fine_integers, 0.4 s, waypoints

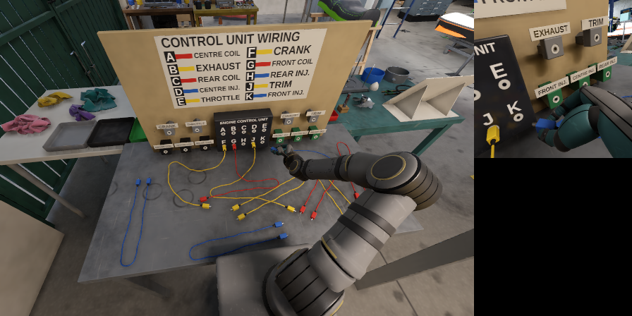R 575 -101 85, 62 54 -57, 65 -76 -1, 3, tips 13 29 104, 13 51 105, 6 37 53. Base. Head -8 49. Camera 17 147 706, 65 -9 -75, -14 -99 0
57457,-10077,8544,-23681,-8700,-12384,254,1309,2894,10390,1306,5074,10461,559,3744,5257,0,0,0,-1413,8550

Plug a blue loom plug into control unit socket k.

57782,-8483,8654,-26001,-4940,-13439,0,1614,5314,9282,1801,2773,9360,556,3748,5254,2,-19,1,-1416,8550
